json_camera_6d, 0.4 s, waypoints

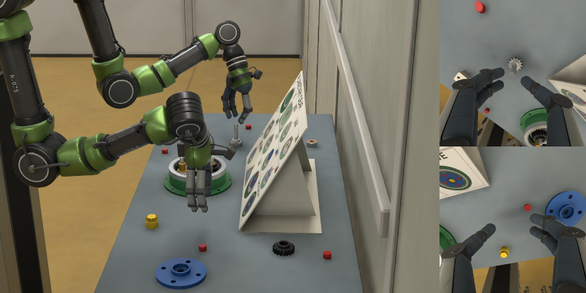R -37 115 1613, 8 92 38, -22 39 -89, 55, tips 0 -37 145, 12 35 146, -12 35 147. L 50 -91 2117, -5 87 49, 58 42 -70, 26, tips 0 22 146, 12 -21 147, -12 -21 147. Base. Camera 852, -2 -92 -39
{"right": {"position": [-0.037, 0.115, 1.613], "rotation": [0.972, 0.017, -0.233, -0.221, 0.388, -0.895], "gripper": 0.055, "thumb": [0.000, -0.037, 0.145], "index": [0.012, 0.035, 0.146], "middle": [-0.012, 0.035, 0.147]}, "left": {"position": [0.050, -0.091, 2.117], "rotation": [0.813, -0.246, 0.527, 0.580, 0.423, -0.697], "gripper": 0.026, "thumb": [0.000, 0.022, 0.146], "index": [0.012, -0.021, 0.147], "middle": [-0.012, -0.021, 0.147]}, "base": [0.000, 0.000, 0.000]}

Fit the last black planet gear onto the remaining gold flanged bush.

{"right": {"position": [0.032, 0.136, 1.565], "rotation": [0.975, 0.067, -0.211, -0.220, 0.384, -0.896], "gripper": 0.059, "thumb": [0.000, -0.038, 0.145], "index": [0.012, 0.037, 0.146], "middle": [-0.012, 0.037, 0.147]}, "left": {"position": [0.050, -0.091, 2.117], "rotation": [0.813, -0.246, 0.527, 0.580, 0.423, -0.696], "gripper": 0.026, "thumb": [0.000, 0.022, 0.146], "index": [0.012, -0.021, 0.147], "middle": [-0.012, -0.021, 0.147]}, "base": [0.000, 0.000, 0.000]}
